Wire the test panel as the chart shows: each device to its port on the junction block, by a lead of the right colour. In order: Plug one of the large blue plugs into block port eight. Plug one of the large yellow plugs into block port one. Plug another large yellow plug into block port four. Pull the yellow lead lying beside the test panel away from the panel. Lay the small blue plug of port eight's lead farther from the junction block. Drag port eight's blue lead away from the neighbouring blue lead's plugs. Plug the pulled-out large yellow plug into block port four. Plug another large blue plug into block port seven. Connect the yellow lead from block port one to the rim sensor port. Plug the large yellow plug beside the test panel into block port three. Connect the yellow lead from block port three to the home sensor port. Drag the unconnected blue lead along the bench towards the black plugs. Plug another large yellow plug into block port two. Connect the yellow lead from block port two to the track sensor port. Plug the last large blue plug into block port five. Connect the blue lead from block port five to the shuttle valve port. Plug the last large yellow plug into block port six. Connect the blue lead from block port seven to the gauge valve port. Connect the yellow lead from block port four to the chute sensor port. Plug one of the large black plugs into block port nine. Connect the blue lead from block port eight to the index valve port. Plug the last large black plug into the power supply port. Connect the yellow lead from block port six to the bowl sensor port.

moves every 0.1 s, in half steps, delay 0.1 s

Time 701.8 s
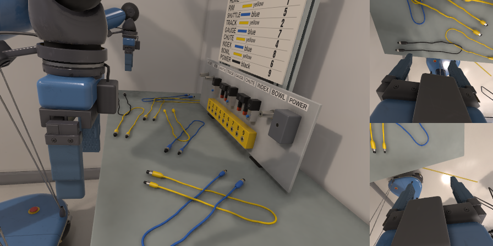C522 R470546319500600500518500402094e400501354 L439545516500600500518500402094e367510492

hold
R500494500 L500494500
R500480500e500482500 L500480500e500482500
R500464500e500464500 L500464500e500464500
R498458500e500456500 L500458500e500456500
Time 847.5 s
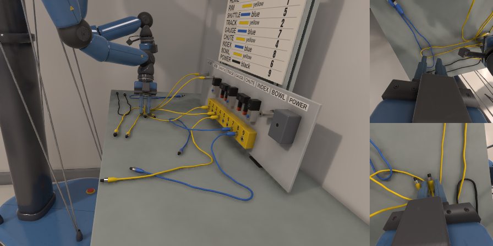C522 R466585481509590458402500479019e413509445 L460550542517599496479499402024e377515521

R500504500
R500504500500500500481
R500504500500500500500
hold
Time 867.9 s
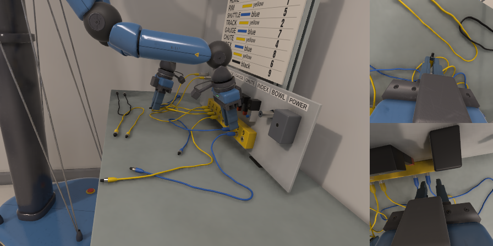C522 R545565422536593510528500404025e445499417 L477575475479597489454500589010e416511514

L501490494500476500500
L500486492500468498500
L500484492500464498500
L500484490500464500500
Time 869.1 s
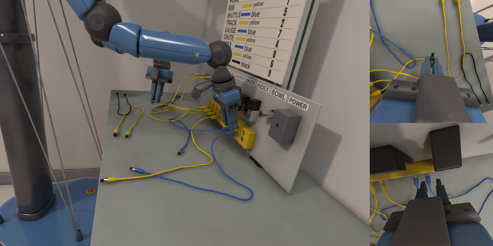C522 R545565422536593510528500404025e445499417 L477567469492597478406500535010e409513516

L511486493500464500500
L511486495500464500500
L513484495502464500500
L513484495502464500500
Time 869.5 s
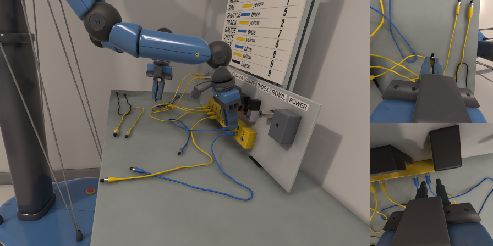C522 R545565422536593510528500404025e445499417 L479563468498598478400500508010e409514516

L511484495502464500500
L512484497502464500500
L512486497500462500500
L511486495500462502500
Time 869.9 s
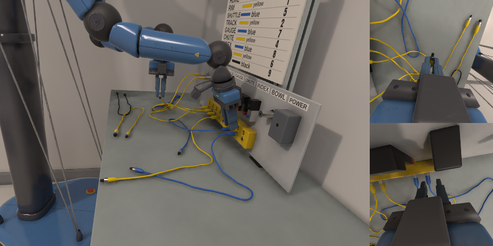C522 R545565422536593510528500404025e445499417 L482560467505598480402501480010e409513516

L511484495502464501500
L512484497502464500500
L512484497500464500500
L512484497500464500500
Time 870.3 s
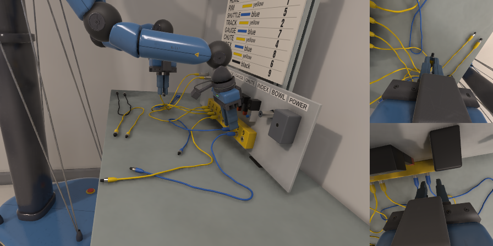C522 R545565422536593510528500404025e445499417 L485557467509598483412500453010e410513515

L514486497500464500500
L516486498500464500500
L521486501500464502500
L525486502500462502500
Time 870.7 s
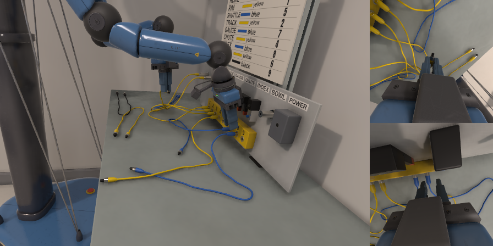C522 R545565422536593510528500404025e445499417 L488553466514598486431500428010e413512513

L528486504502462500500
L528486506502464500500
L528484506500464500500
L526484506500464500500
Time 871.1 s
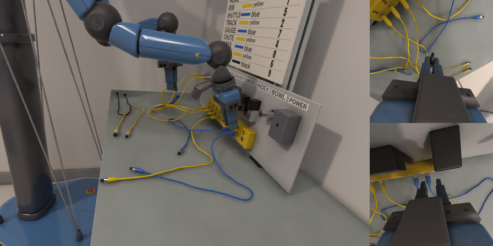C522 R545565422536593510528500404025e445499417 L495551467517598491454500411010e417510510

L528484506500464498500
L526486504500464500500
L528486504500464500500
L528486506500462500500
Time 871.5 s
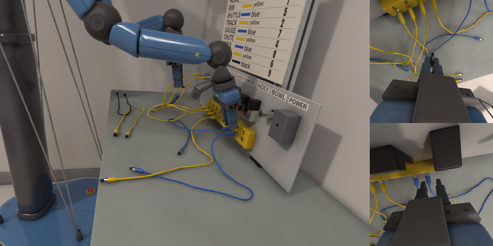C522 R545565422536593510528500404025e445499417 L501547468519598496480500402010e422508508

L526486506500464500500
L522486505500468500500
L519488504500472500500
L513492503500482500500
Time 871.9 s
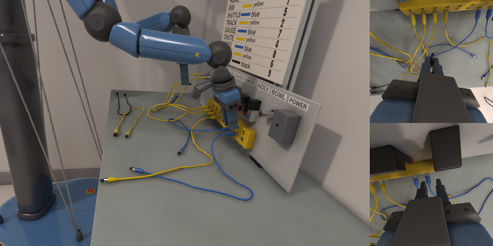C522 R545565422536593510528500404025e445499417 L506545469519598501504500400010e426506506

L507496503500492500500
hold
hold
hold
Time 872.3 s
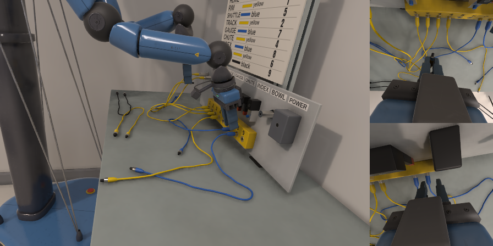C522 R545565422536593510528500404025e445499417 L507544470519598502512500401010e428505505

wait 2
L500494498500498500500
L504486499
L518474498500494500500
L536466496500490500500
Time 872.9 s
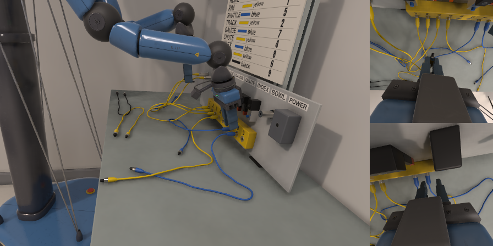C522 R545565422536593510528500404025e445499417 L509541470519598503515500401010e430504504

L560476494500488500500
L579492494500486500500
L577510496500488500500
L564520502500490500500
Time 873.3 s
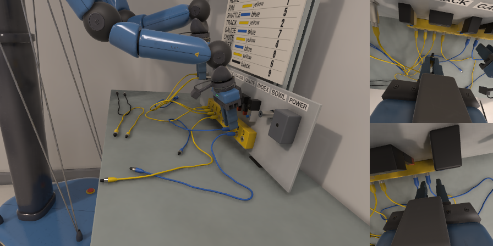C522 R545565422536593510527500404025e445499417 L522538469518598505523500403010e439497501

L546520506
L532512507
L519506504
L509502502
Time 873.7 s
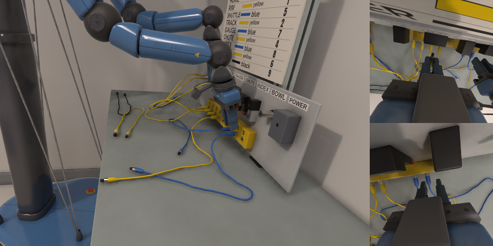C522 R545565422536593510528500404025e445499417 L532542470518598505526501404010e448490499

hold
L500500500
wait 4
L502500500
L504502501
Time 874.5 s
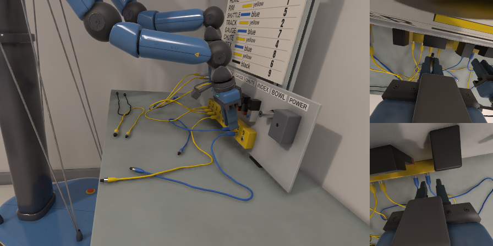C522 R545565422536593510528500404025e445499417 L533543470518598505526500404010e449489499

L509504502
L511506504
L513506505
L513504505
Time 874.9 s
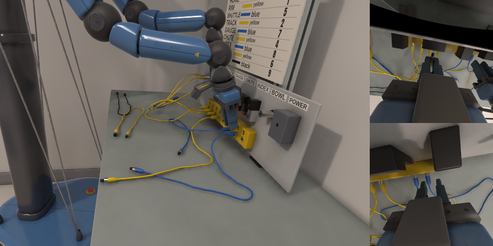C522 R545565422536593510528500404025e445499417 L535544471518598505526500403010e451487499

L511500504
L511498502
hold
hold
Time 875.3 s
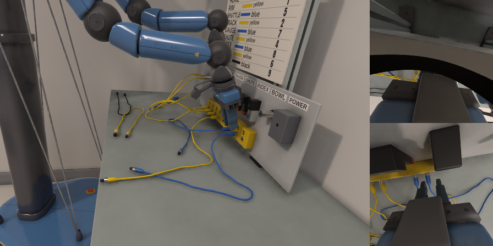C522 R545565422536593510528500404025e445499417 L536545471517598505526501404010e453486499

hold
L509498502
L513498503
L520498506
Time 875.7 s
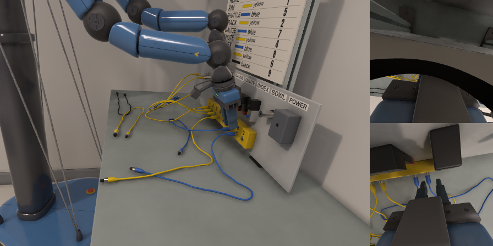C522 R545565422536593510528500404025e445499417 L536545471517598505526501403010e453485499

L524498507
L519498504499498496500
L509500502
L500498500
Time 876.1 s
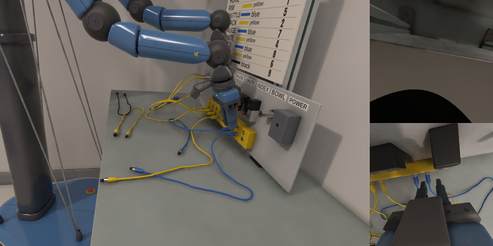C522 R545565422536593510527500404025e445499417 L538545472516599505527500404010e455483499

L496498499
L496498499
hold
hold
